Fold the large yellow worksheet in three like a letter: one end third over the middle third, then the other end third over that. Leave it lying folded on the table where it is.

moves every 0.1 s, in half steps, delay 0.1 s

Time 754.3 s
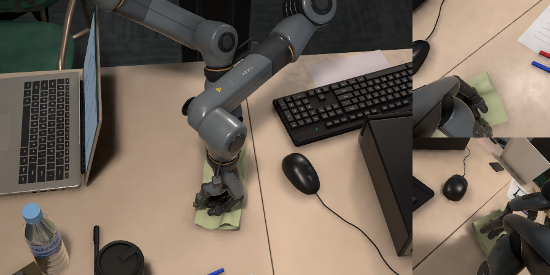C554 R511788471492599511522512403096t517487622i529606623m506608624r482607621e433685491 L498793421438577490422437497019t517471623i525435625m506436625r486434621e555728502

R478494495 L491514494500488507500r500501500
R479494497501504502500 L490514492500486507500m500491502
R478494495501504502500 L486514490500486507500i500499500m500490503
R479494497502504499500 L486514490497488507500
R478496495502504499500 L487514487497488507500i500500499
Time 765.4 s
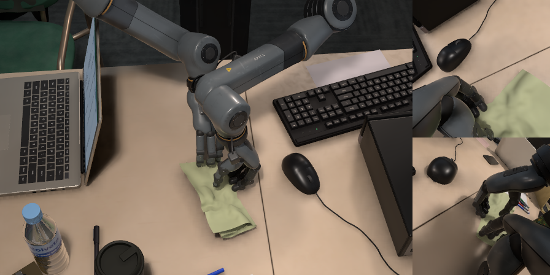C554 R502795467489599507521509403096t517487622i528598625m506607624r482607621e429688492 L510794435453586481416450478028t517476624i525432624m506432624r485430621e568737508

R489476505503504501500 L500510500m500492503
R484476508503506501500i501508499 L500510500m500491503r500498500
R479478511503510501500i501512498 L502510499501504502500i501494501
R475480513501510502500i501511497e484478508 L500512500501508502500
R476484515501510502500 L497512499499510503500r500501500
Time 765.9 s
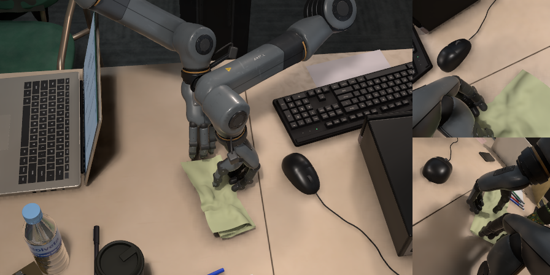C554 R498789469490599509516511402096t517487622i528600625m506607624r482607621e425684494 L510793435453586482416450479029t517476624i526430625m506430625r485428621e568736508

R478486514502508499500 L495512496499510503500
R480486513502506499500 L491512494500510504500r500502500
R480486510503506501500 L487512494500510504500
R480488510504506500500 L482512495500510504500
R483490511503504498500 L481512496500510504500r500502499
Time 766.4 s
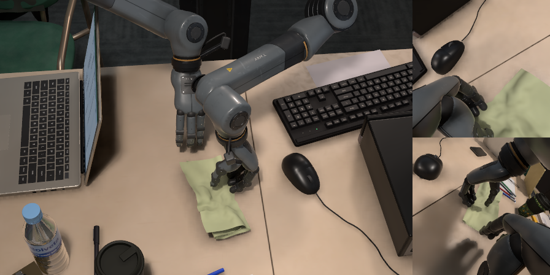C554 R492785473490599511509512401096t517487622i529602625m506607624r482607621e420680497 L508793434450585486415448487030t517476623i526429625m506430625r485429621e568736507

R483490511502504499500 L480512494500510504500
R483492511503506501500 L477512493499510503500i500496500m500493501
R485492510503506501500 L474512493499510503500
R488494508 L477514493500508504500m500494501r500499500e486490492
R495498503502502499500 L481512496500506504500i500497500e490494495
